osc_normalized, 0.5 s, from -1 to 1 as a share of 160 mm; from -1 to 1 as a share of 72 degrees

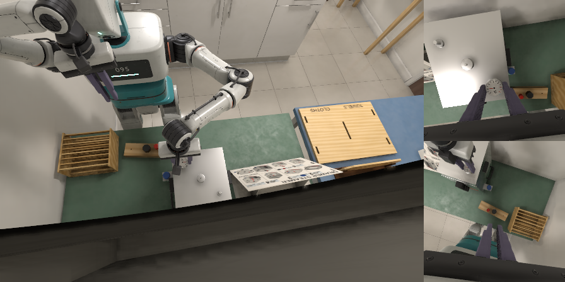R 302 -20 501, 8 4 -100, 15 -99 -3, 12. L 489 172 303, -1 0 -100, -3 -100 0, 43. Base. Camera 723 187 1056, -37 14 -92, 18 98 8

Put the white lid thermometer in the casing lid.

[0.000, 0.000, 0.000, 0.000, 0.000, 0.000, 0.81, -0.003, -0.003, -0.082, 0.000, 0.000, 0.000, 0.48, 0.000, 0.000, 0.000]
